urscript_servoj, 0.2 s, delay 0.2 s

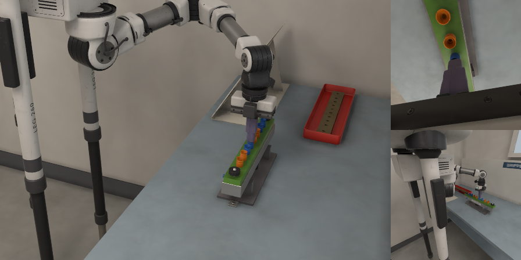R joints -65 101 95 117 82 80 41, 676 55 137, 1 0 -100, 100 -2 1, 0. Torso joints 685. Base. Camera 922 -1126 797, -29 83 -47, 94 34 3
servoj([-1.1389, 1.7706, 1.6570, 2.0376, 1.4391, 1.3998, 0.7117])
rq_move(255)
set_torso([0.685])
set_base([0.000, 0.000, 0.0000])

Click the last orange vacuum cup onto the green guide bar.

servoj([-1.1449, 1.7893, 1.6338, 2.0385, 1.4149, 1.4179, 0.7147])
set_base([0.000, 0.000, 0.0007])
